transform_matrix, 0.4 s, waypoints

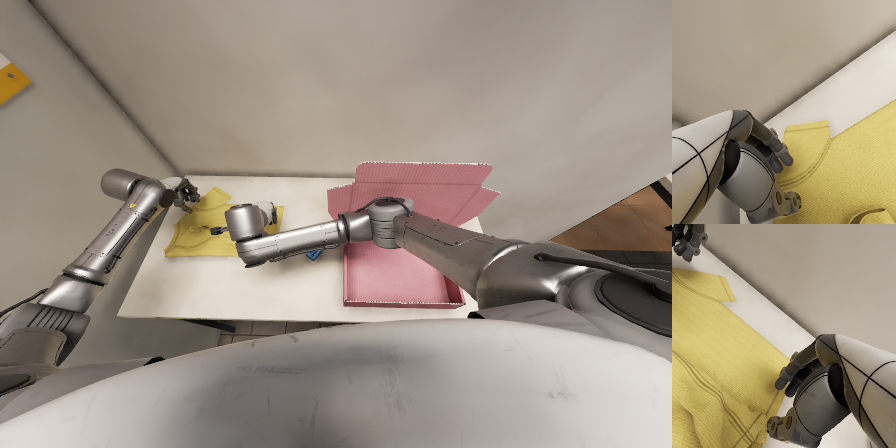R 522 176 73, -3 1 -100, 100 -8 -3, 32, tips 15 26 134, 25 75 135, 7 75 135, -11 75 131. L 652 438 77, -5 1 -100, -99 11 6, 32, tips 15 -27 134, 25 -75 136, 7 -75 135, -12 -75 131. Base. Camera 123 -5 723, 51 -7 -86, -13 -99 0
right matrix: 0.077 0.997 -0.027 0.522 0.997 -0.076 0.007 0.176 0.005 -0.028 -1.000 0.073; gripper: 0.032; thumb: 0.015 0.026 0.134; index: 0.025 0.075 0.135; middle: 0.007 0.075 0.135; ring: -0.011 0.075 0.131
left matrix: -0.112 -0.992 -0.055 0.652 -0.994 0.112 0.008 0.438 -0.002 0.055 -0.998 0.077; gripper: 0.032; thumb: 0.015 -0.027 0.134; index: 0.025 -0.075 0.136; middle: 0.007 -0.075 0.135; ring: -0.012 -0.075 0.131
base: 0.000 0.000 0.000

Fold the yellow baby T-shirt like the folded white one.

right matrix: 0.076 0.997 0.000 0.523 0.997 -0.076 0.003 0.175 0.003 0.000 -1.000 0.082
left matrix: -0.111 -0.994 -0.003 0.659 -0.994 0.111 -0.002 0.437 0.002 0.003 -1.000 0.088
